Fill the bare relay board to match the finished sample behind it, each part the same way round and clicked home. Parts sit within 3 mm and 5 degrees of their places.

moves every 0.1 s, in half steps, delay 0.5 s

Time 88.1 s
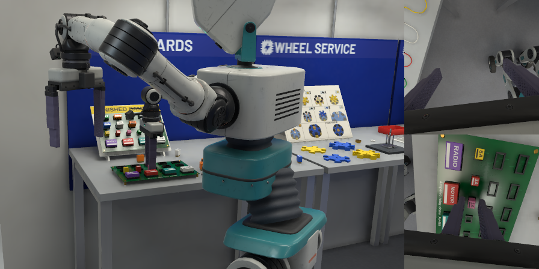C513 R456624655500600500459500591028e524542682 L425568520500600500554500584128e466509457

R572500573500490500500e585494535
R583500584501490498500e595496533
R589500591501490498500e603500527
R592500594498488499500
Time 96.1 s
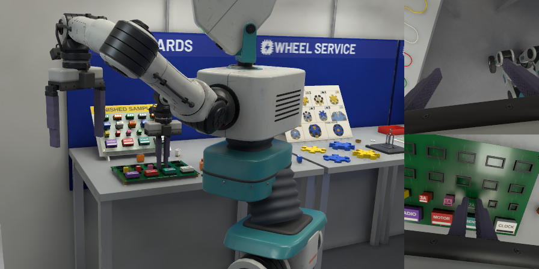C513 R466626660499600500591501542015e534543688 L426568519500600500554500584128e466509457

R500492500
hold
hold
R500492500502500501513
hold
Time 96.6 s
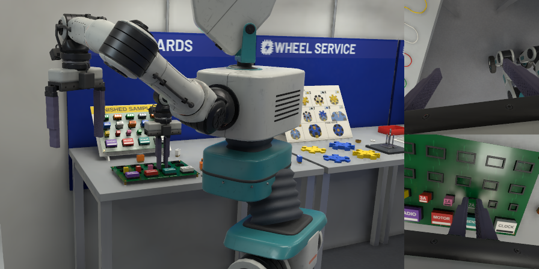C513 R466626660500600500591500542015e534543688 L425568520500600500554500584128e466509457

hold
hold
hold
hold
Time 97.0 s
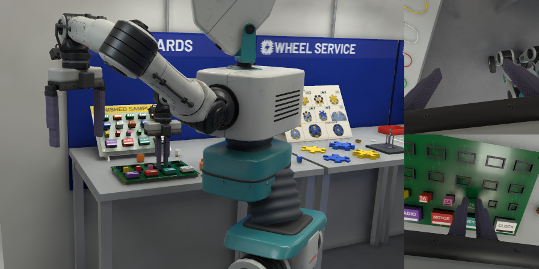C513 R466626660500600500591500542015e534543688 L425568520500600500554500584128e466509457

R500492500e498490499
R500470500e499478497
R507462505
R519472512499496497500
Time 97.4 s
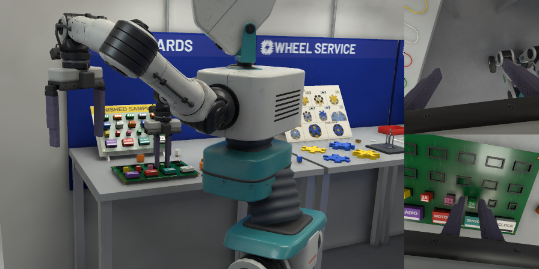C513 R466625660499600500591501542028e534543688 L425568519500600500554500584128e466509457

R536482523498490499500
R555494534500486500500
R574498548500482500500
R589500558501476498500
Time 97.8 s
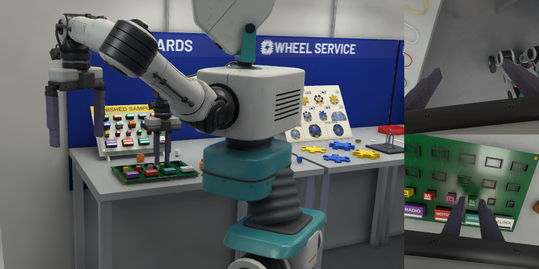C513 R466620660500600500591500542028e535539688 L425569519500600500554500584128e466510457

R599502564501474498500e611502517
R603502566500474500500
R605500567500474500500
R605500567499474497500
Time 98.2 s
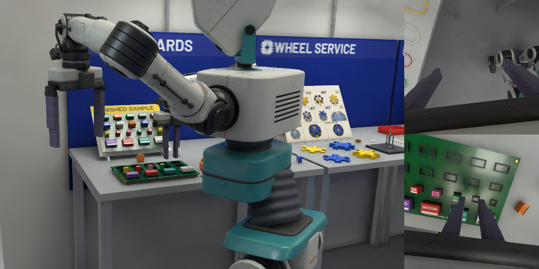C513 R480618669500600500585500553028e548539692 L425568520500600500554500584128e466510457

R604498568501474498500
R604500568501474498500
R605500567501472498500
R605500567501472498500
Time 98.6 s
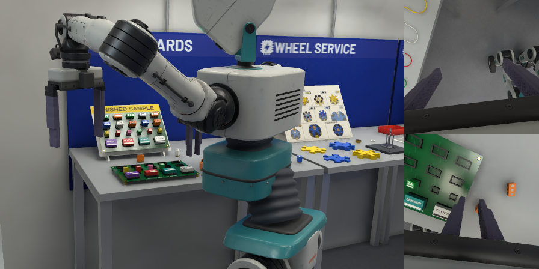C513 R503618683499600500572501569028e575541694 L425568520500600500554500584128e466509457

R604500568501474498500
R604500568501474498500e567518455
R603500566501472498500e557520458
R598500562501472498500e547518462
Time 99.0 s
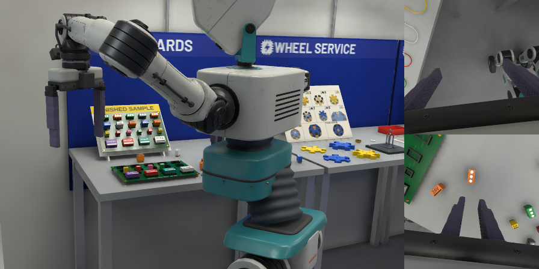C513 R526618698499600500557501582028e598545687 L425568520500600500554500584128e466509457

R586504555501476498500e532512472
R570508546501482498500e523506479
R551514535503486499500e514504486
R530520522503490499500
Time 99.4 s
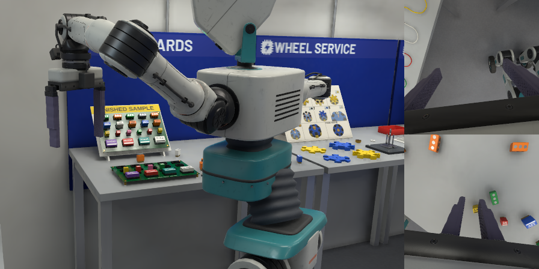C513 R546618711499600499542501591028e614549678 L425568520500600500554500584128e466509457

R515528510
R507538503
R502540501
R500532500
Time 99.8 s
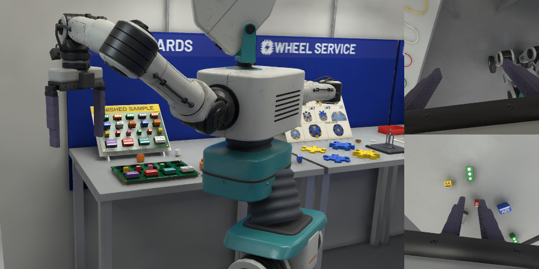C513 R563620721499600500527500596028e620551672 L425568520500600500554500584128e466509457

R500518500
R500508500
R500502500
hold
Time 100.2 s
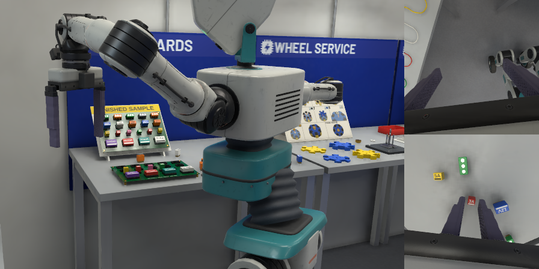C513 R564627722500600500526500597028e620551672 L425568520500600500554500584128e466509457

hold
R500500500500500500472
hold
hold
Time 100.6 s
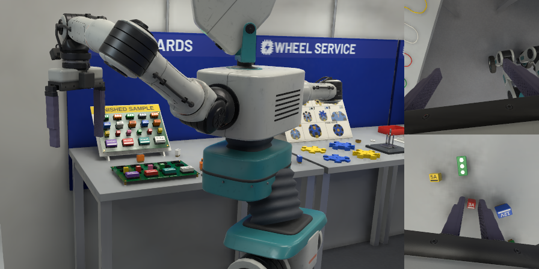C513 R564629722500600500526500597028e620551673 L425568520500600500554500584128e466509457

hold
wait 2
R500488500
R500468500
R493454495500502500500
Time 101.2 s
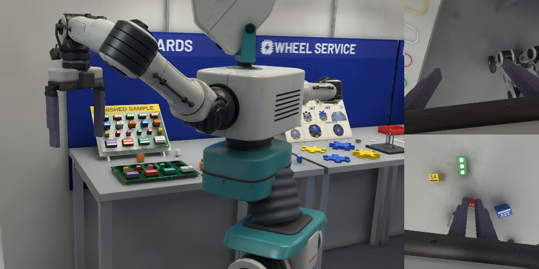C513 R564630722500600500526500597015e620551673 L425568520500600500554500584128e466509457

R481452488500504500500
R464456477498510499500
R444464463498516499500e480502518
R425476449500522500500
R410486439500526500500
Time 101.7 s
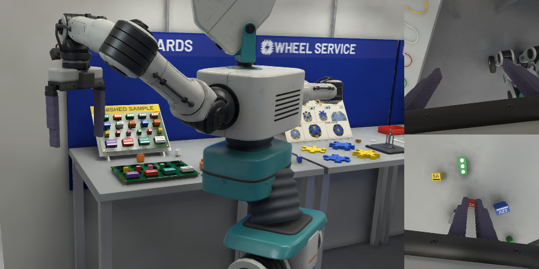C513 R564622722500600500527500596015e620551672 L425568520500600500554500584128e466509457

R399494433498528499500
R394498431497530501500
R395500429499530502500
R395500429499530502500
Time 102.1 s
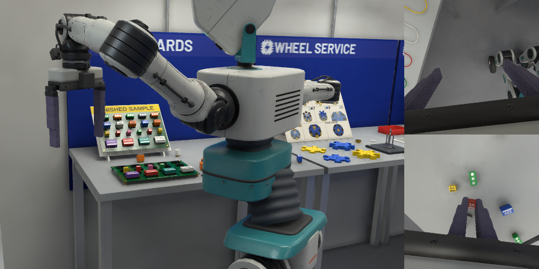C513 R550615713500600501540499592015e617550675 L425568520500600500554500584128e466509457

R392500430499530502500e403476540
R392500430499530502500e396472535
R394500431499530502500
R395500429499532502500
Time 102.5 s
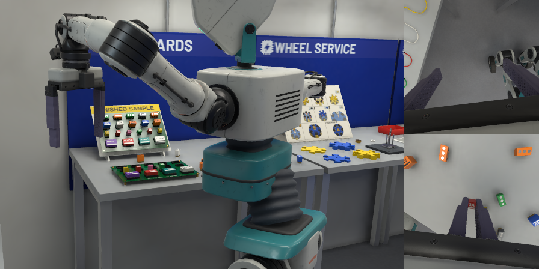C513 R527615697501600501559499581015e603546685 L425568520500600500554500584128e466509457

R396500430499532502500
R401500436499530502500e389482498
R413506443499526502500
R428514453499522502500
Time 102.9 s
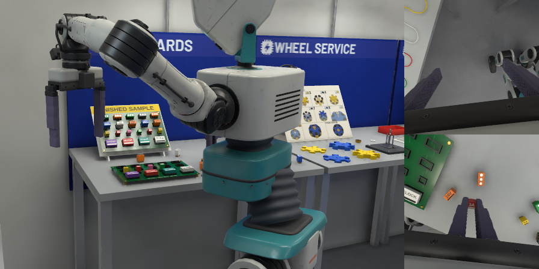C513 R506615684501600501574499568015e580541693 L425568520500600500554500584128e466509457

R447528466499516502500
R467542481499510502500
R483538489
R495520496
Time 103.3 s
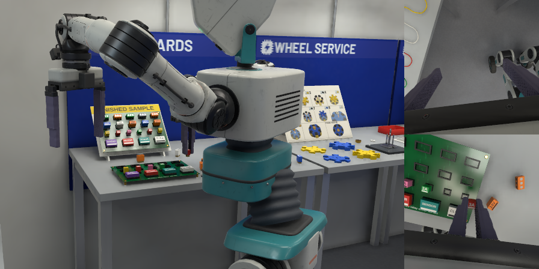C513 R485615670501600500587499550015e555538693 L425568520500600500554500584128e466510457

hold
hold
hold
R500508500
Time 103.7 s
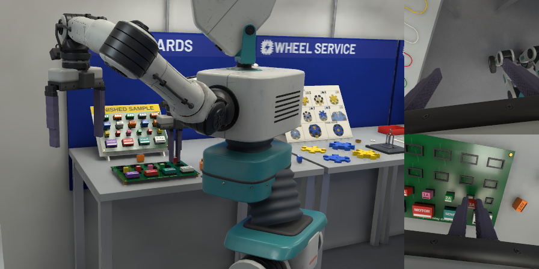C513 R476623664501600500591499542015e545541691 L425568520500600500554500584128e466510457

R500514500
R504512501
R504506501
R503504499500502500500
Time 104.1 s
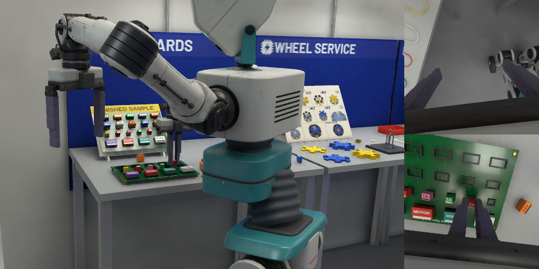C513 R476623664500600500591500542015e545541691 L425568520500600500554500584128e466510457

R499508497
R501516498
R504524500
R506528500
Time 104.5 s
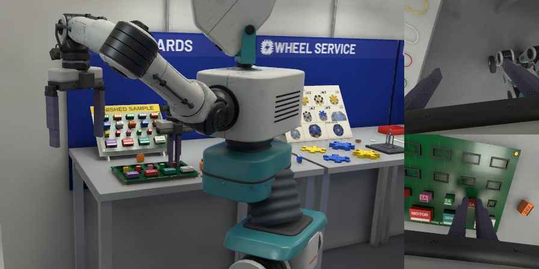C513 R476625664500600500591501542015e545542692 L425568519500600500554500584128e466510457

R506530500
R506522500
R504512500
R500504500
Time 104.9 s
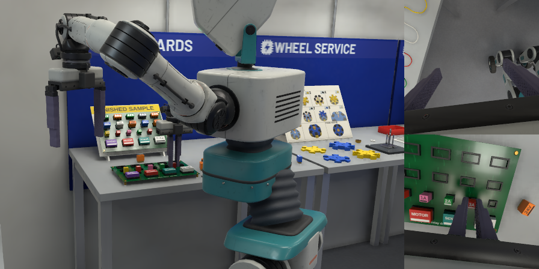C513 R476626664499600500591500541015e545542692 L426568519500600500554500584128e466510457

R500496500
R498494499
hold
hold
hold
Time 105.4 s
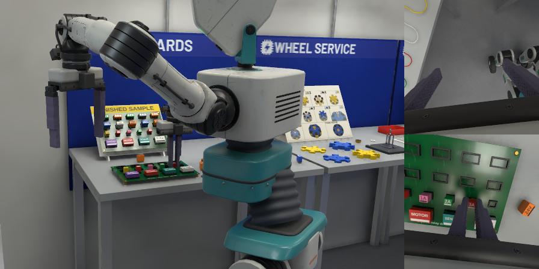C513 R476626664500600500591500541015e545543692 L425568520500600500554500584128e466510457

R500494500500500500513
hold
hold
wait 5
R500492500
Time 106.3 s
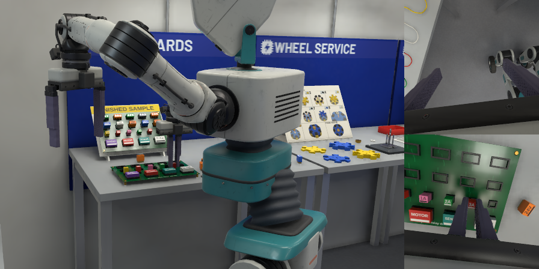C513 R476626664500600500591500541015e545543692 L425568520500600500554500584128e466510457

R500470500e501478498
R507460503500496500500e510478502
R518470509500492500500e522486504
R535486520500486500500
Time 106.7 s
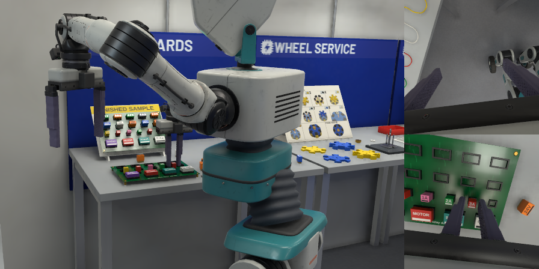C513 R476625664500600500591500541028e545542692 L425568520500600500554500584128e466510457

R554496532501480498500
R571496543500472500500
R587500551500464500500
R596500557500460500500
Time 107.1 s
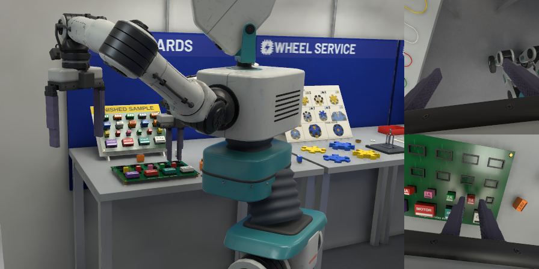C513 R478618665500600500590500544028e547538692 L425568519500600500554500584128e466509457

R599500560501460498500e608508493
R601500561501460498500
R601502561501458498500
R603502561501458498500
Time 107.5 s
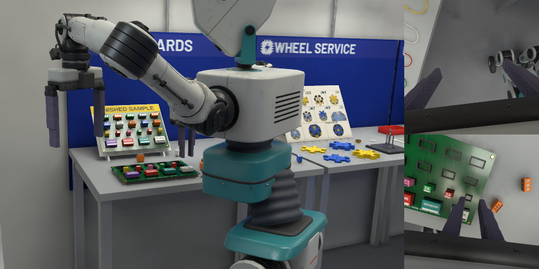C513 R493618674499600500579501562028e565540694 L425568520500600500554500584128e466510457

R603500561501460498500
R600500558501460498500
R594500556501458498500
R584502550501462498500
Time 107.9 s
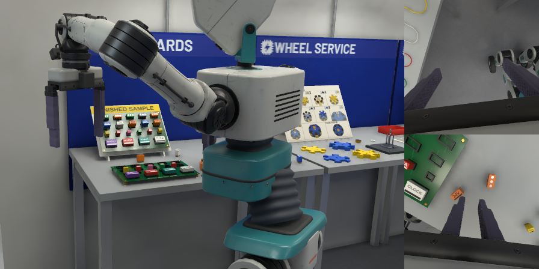C513 R515618687499600500556500583028e590544691 L425568520500600500554500584128e466509457

R569506542501470498500
R550512530501480498500
R531520519501488498500
R515530510501494498500
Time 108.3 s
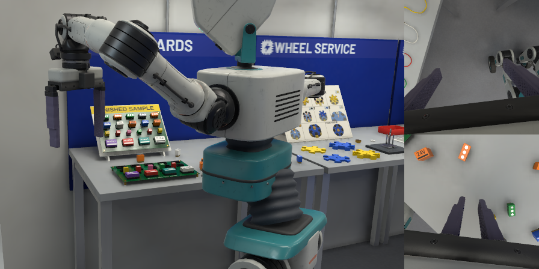C513 R537618700499600500528500596028e610548681 L425568520500600500554500584128e466509457

R505540504
R500540500e498508499
R500532500e497504503
R499518502e500500500
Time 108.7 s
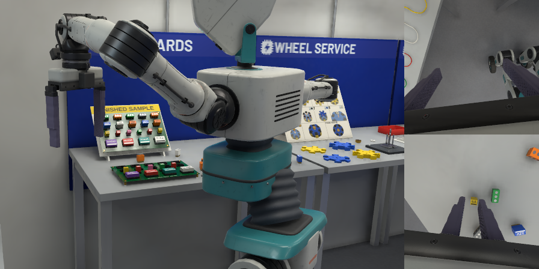C513 R549621707500600500511500599028e617549675 L425568520500600500554500584128e466509457

R500508500
hold
hold
R501500498500498500472
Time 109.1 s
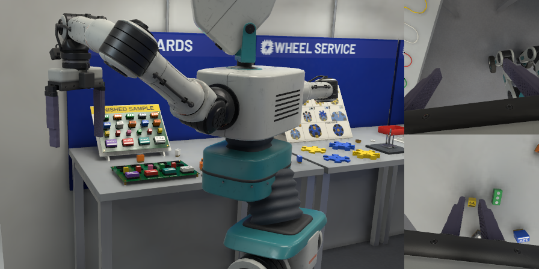C513 R549629707500600500511500599028e616550676 L425568520500600500554500584128e466509457

hold
R500500500
hold
hold
hold
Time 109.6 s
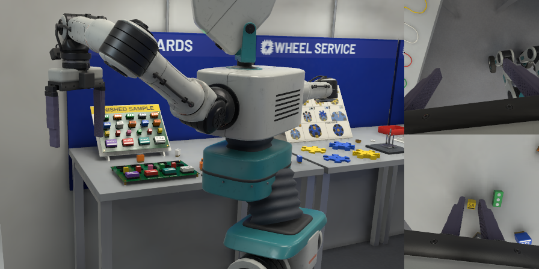C513 R549629707500600500510500599028e616550676 L425568520500600500554500584128e466509457

R500496500
R500478500
R498460499500502500500
R488452493500506500500
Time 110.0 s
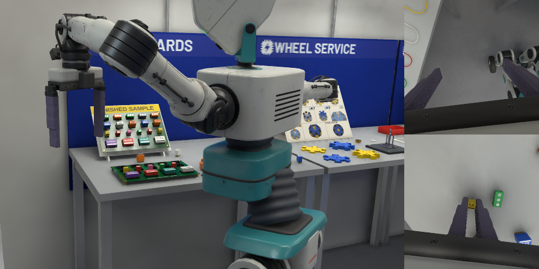C513 R549629707500600500510500599015e616550676 L425568520500600500554500584128e466509457

R473452485500512500500
R454460474500520500500
R438470461500530500500
R421482450500538500500
R407490442498544499500
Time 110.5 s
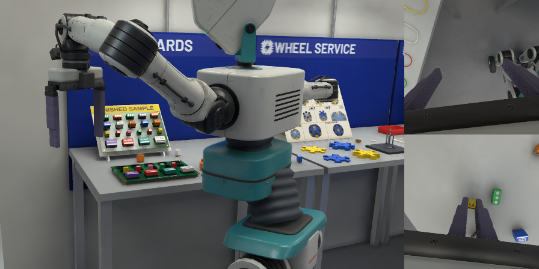C513 R549624707500600500511500599015e617550676 L425568520500600500554500584128e466509457

R399496439497548501500
R398500437499548502500
R396500436499548502500e396472535
R398500437499548502500e388472527
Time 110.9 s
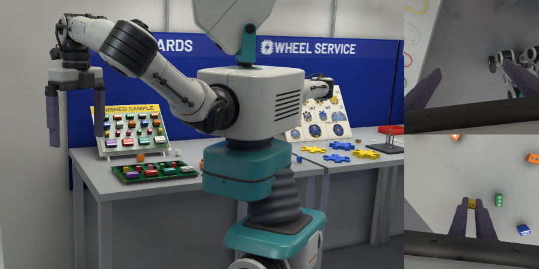C513 R538616700500600501529499596015e608547682 L425568520500600500554500584128e466509457

R401498440499548502500
R408502443499548502500
R422510452499540502500
R439520463499530502500
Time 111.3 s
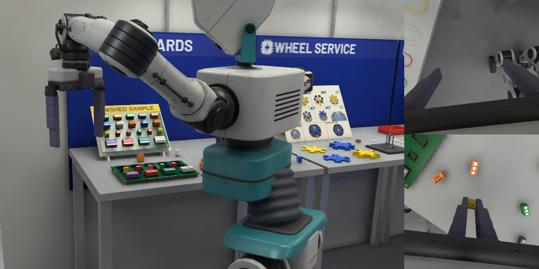C513 R516615687501600500561500580015e587542692 L425568520500600500554500584128e466509457

R460536476499520502500
R477544487501512503500
R489530496
R496510499
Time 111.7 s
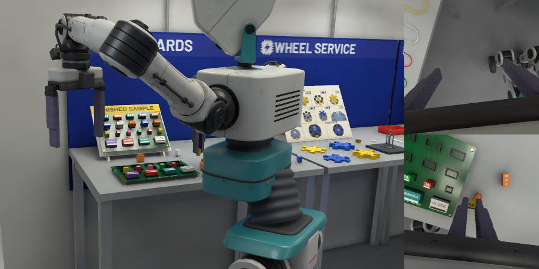C513 R495615674501600500584499554015e564539694 L425568520500600500554500584128e466509457

hold
hold
R502508501
R502514501
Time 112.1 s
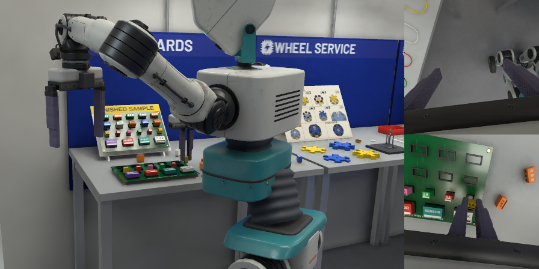C513 R487623669500600500591500542015e556541694 L425568520500600500554500584128e466509457

R504512501
R506506502
R503504499
R499508497
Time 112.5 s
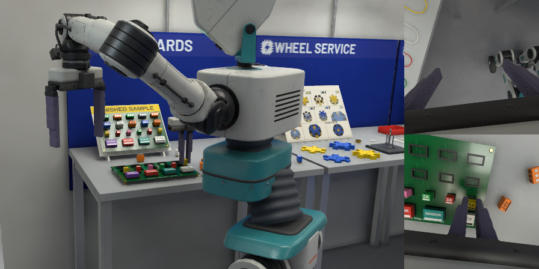C513 R487623669500600500591500542015e556542694 L425568520500600500554500584128e466509457

R501516498
R507524498
R509528499498500499500
R509528499
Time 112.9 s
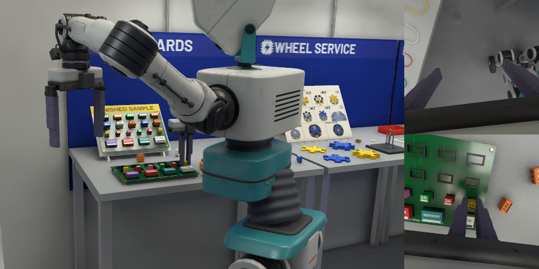C513 R487625669499600500591501542015e557543694 L425568519500600500554500584128e466509457

R507522498e498498499
R504512500e498494499
R503502499e496500500
R500496500
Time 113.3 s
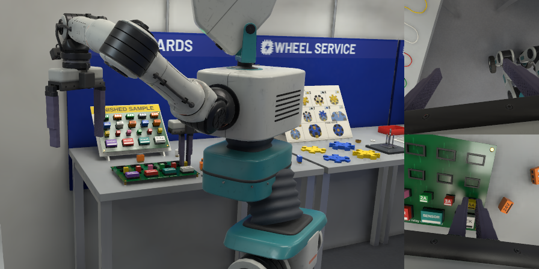C513 R487626669499600501591501542015e557543694 L425568519500600500554500584128e466509457

R500494500
hold
hold
R500494500500500500513
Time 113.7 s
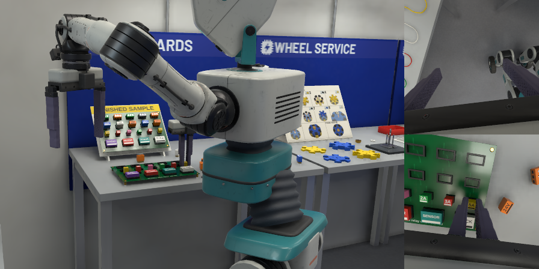C513 R487626669500600500591500542015e556542694 L425568519500600500554500584128e466509457

hold
hold
hold
R501496498
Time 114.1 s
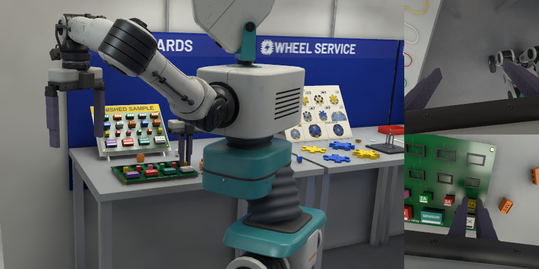C513 R487626669500600500591500542015e556542694 L425568520500600500554500584128e466509456

R500480500
R502462501
R512466509
R524478520500502500500
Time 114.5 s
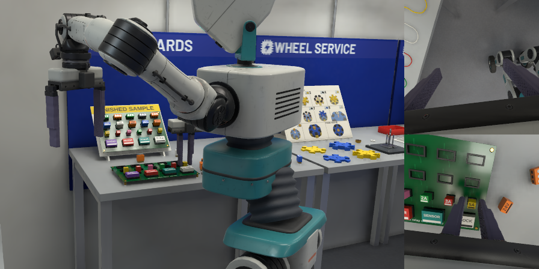C513 R487625669500600500591500542028e556542694 L425568519500600500554500584128e466508456

R544490536500504500500
R561498552500504500500
R579500567501506498500
R591500576501506498500
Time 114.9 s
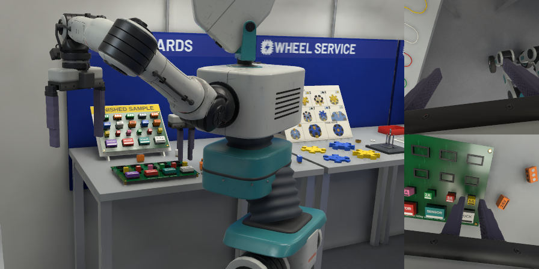C513 R488619671500600500591500542028e558540694 L425568519500600500554500584128e466509456

R595500580500506500500
R599500581500506500500
R601502582501508498500
R600502584501508498500
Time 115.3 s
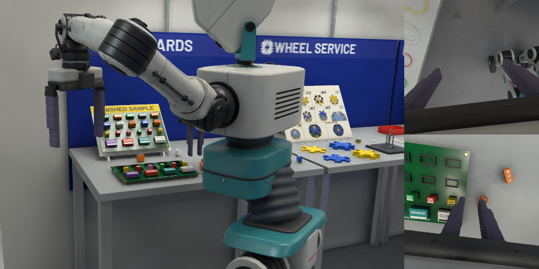C513 R503618683500600500593500538028e574541694 L425568520500600500554500584128e466509456

R600500584501506498500
R600500584501506498500
R600500584501506498500
R598500583501508498500e535512475 Le500500500
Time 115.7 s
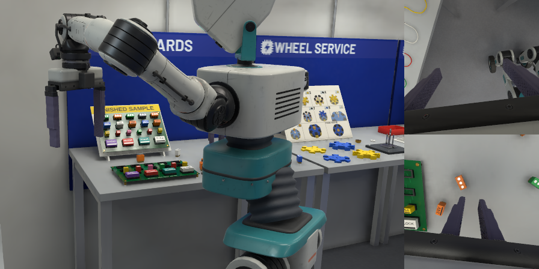C513 R522618699499600500594501534028e597544688 L425568520500600500554500584128e466509456

R595500580501508498500e528514479
R587500575503506499500
R574506563503506499500
R558510550
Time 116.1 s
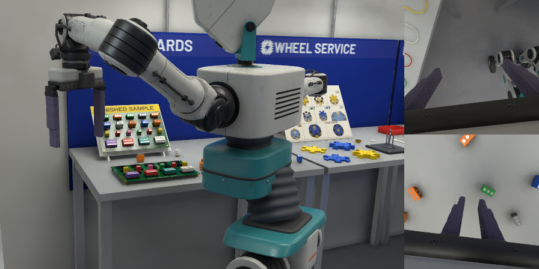C513 R547618719500600499596501529028e610546681 L425568520500600500554500584128e466509456

R538516534501502498500
R522524519501502498500
R509534510
R501540503
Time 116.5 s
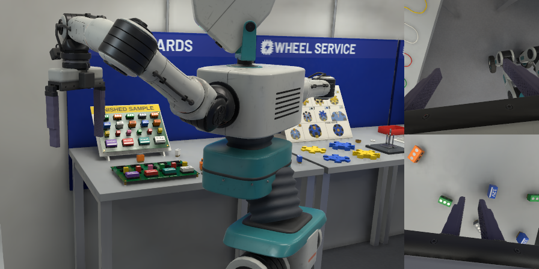C513 R565619734499600499597501524028e615548677 L425568520500600500554500584128e466509456

R498536499
R500526500
R500512500
hold
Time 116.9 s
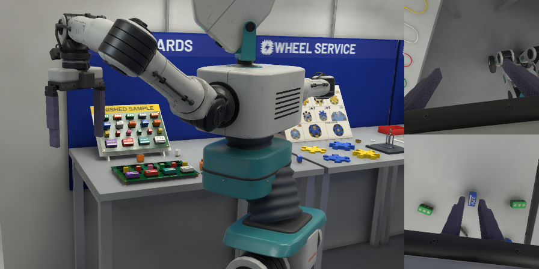C513 R570625738500600499597500523028e614547678 L425568520500600500554500584128e466509456

hold
hold
R500500500500500500472
hold
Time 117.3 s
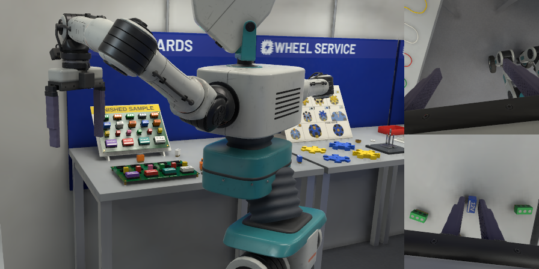C513 R570629738500600500597500523028e613547679 L425568520500600500554500584128e466509456

hold
hold
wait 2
R500490500
R500468500
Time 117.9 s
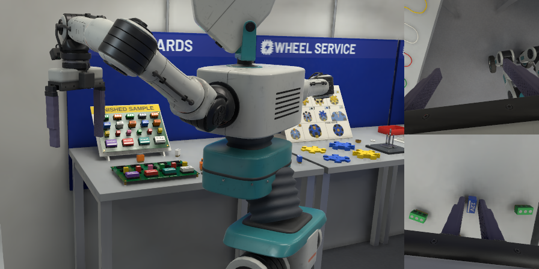C513 R570629738500600500597500523016e613547678 L425568520500600500554500584128e466509456

R493454495500498500500
R481452488500494500500
R463456479500486500500
R442464467500478500500
